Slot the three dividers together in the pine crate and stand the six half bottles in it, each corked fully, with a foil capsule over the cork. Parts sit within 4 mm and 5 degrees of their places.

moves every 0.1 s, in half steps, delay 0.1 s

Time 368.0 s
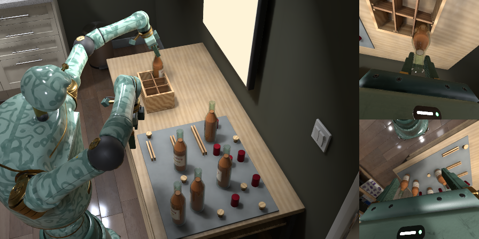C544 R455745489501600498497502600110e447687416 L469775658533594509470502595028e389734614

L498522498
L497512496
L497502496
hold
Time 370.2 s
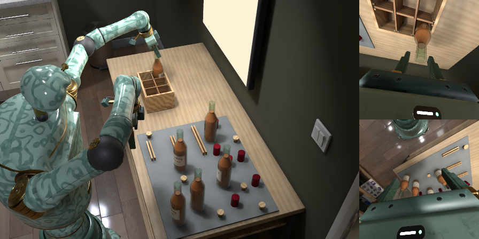C544 R455745488501600498497502600110e447687416 L469771657533594509470502595046e390734614

L547438435500500502500
L553450422
L554464415
L553474409
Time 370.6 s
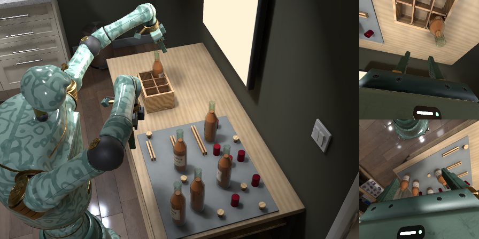C544 R455745488501600498497502600110e447687416 L478758644533594509470502595046e397733613

L552482406
L554490403498500500500
L556492401
L554494401
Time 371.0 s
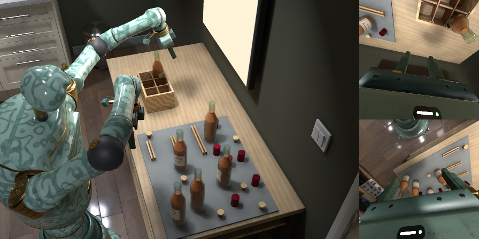C544 R455745488501600498497502600110e447687416 L490754624533594509469502595046e406733611

L552498402e551490481
L552502404e553490477
L554502401e562498469
L555502397e563496465
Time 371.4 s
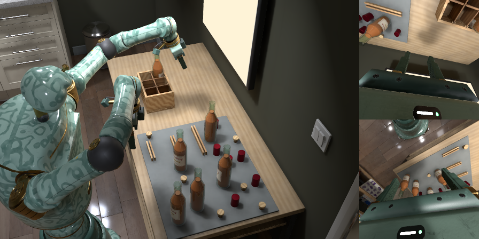C544 R455745488501600498497502600110e447687416 L502753604532594509469502595046e417732606

L553504397e562496461
L551504400
L554508401
L556512405
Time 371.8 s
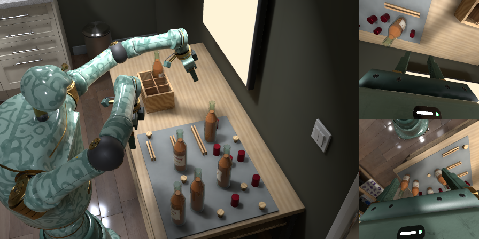C544 R455745488501600498497502600110e447687416 L514754582532594509469502595046e431732597

L558516413
L554522424
L546530437
L535536455
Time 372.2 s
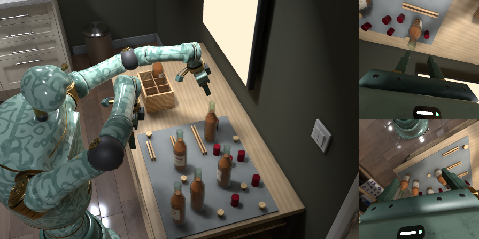C544 R455745488501600498497502600110e447687416 L526758563532594508469502595046e444732584

L520536474
L506530491
L500518500
L498506502498500500500
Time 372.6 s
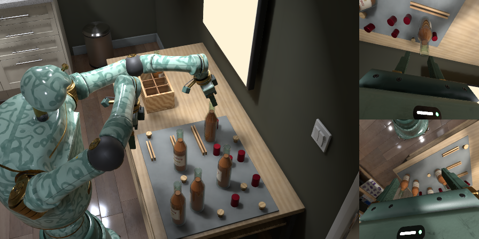C544 R455745488501600498497502600110e447687416 L531766556532594508469502595046e448735579

hold
L498500500
hold
L498492500
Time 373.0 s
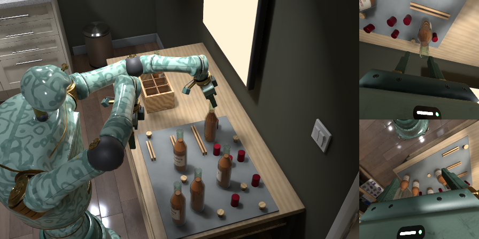C544 R455745488501600498497502600110e447687416 L531767556532594508469503595046e448736579

L498482500
L501478506
L504478513502500500500
L505490519
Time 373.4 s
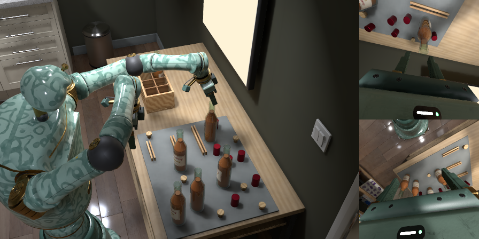C544 R455745488501600498497502600110e447687416 L531763557532594508469503595046e448734579

L505504517502502498500
L502514512
L499516506
L498512502
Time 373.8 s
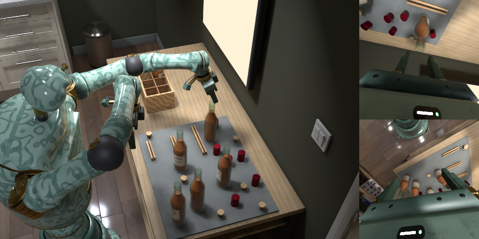C544 R455745488501600498497502600110e447687416 L532765560533594508470502595046e448734580

hold
hold
L500500498
L499510496
L499524496498498500500
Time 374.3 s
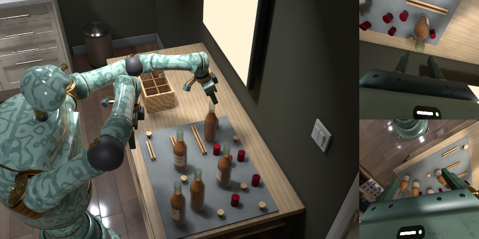C544 R455745488501600498497502600110e447687416 L532766560533594508470502595046e447735580

L500536498
L500542498
L498542498
L498536500
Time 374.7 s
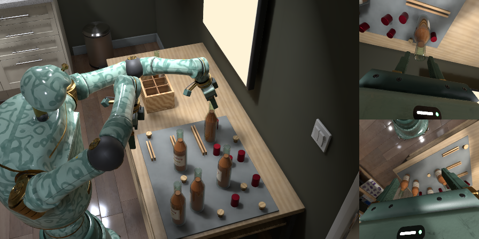C544 R455745488501600498497502600110e447687416 L532773560532594508469503595046e447739580

L498528500
L500518498
L498510498
L498502498
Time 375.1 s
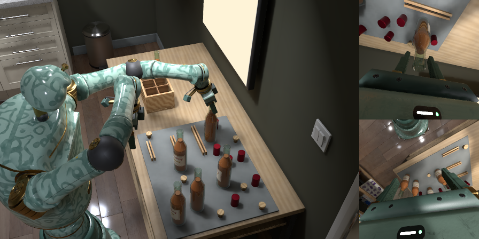C544 R455745488501600498497502600110e447687416 L532780560533594508469503595046e446742581

hold
L500498500500500500460
L500498500500500500460
L500498500500500500460
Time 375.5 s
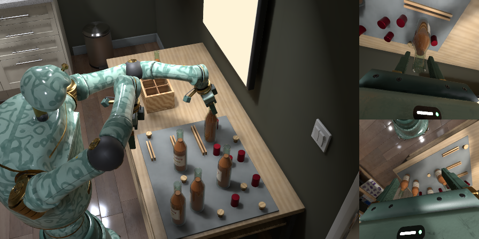C544 R455745488501600498497502600110e447687416 L532780560533594508469503595044e446743581

L498498498500500500490
L498496498500500500490
L498484500500500500490
L496468503
L486444515
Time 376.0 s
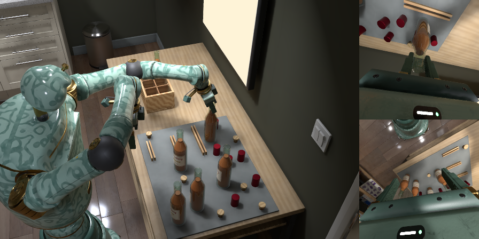C544 R455745488501600498497502600110e447687416 L532780560532594508469502595029e446742581

L471426533
L455424555
L441430567
L432442573
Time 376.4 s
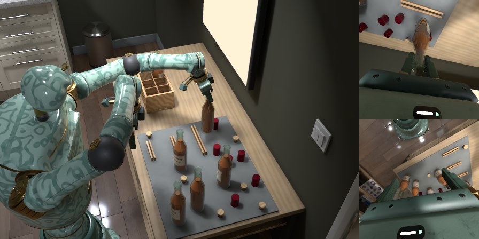C544 R455745488501600498497502600110e447687416 L527767567532594508469503595029e442737586

L428448574
L424456574
L421460573
L417466573
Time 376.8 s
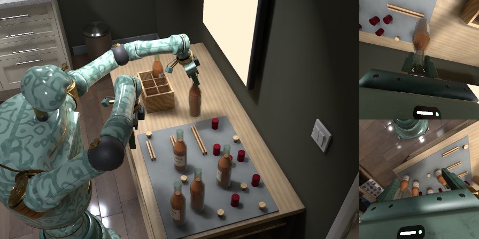C544 R455745488501600498497502600110e447687416 L512757582532594508469503595029e429733599

L413468574
L415472574
L418474575
L416476576
